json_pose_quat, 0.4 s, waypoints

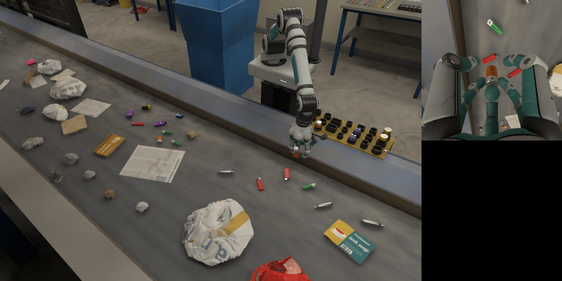R 519 422 208, 2 -4 -100, 66 -75 4, 43, tips 0 -47 147, 45 -15 147, 13 16 150, 13 -17 93, -18 -7 149. Base. Camera 1488 843 1189, -53 -53 -66, -65 76 -8
{"arm": {"position": [0.519, 0.422, 0.208], "rotation": [0.023, 0.935, 0.353, 0.000], "gripper": 0.043, "thumb": [0.000, -0.047, 0.147], "index": [0.045, -0.015, 0.147], "middle": [0.013, 0.016, 0.150], "ring": [0.013, -0.017, 0.093], "little": [-0.018, -0.007, 0.149]}, "base": [0.000, 0.000, 0.000]}

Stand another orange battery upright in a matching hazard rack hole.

{"arm": {"position": [0.401, 0.420, 0.236], "rotation": [0.062, 0.809, 0.585, 0.001], "gripper": 0.040, "middle": [0.009, 0.013, 0.148], "ring": [0.013, -0.017, 0.094], "little": [-0.015, -0.004, 0.147]}}
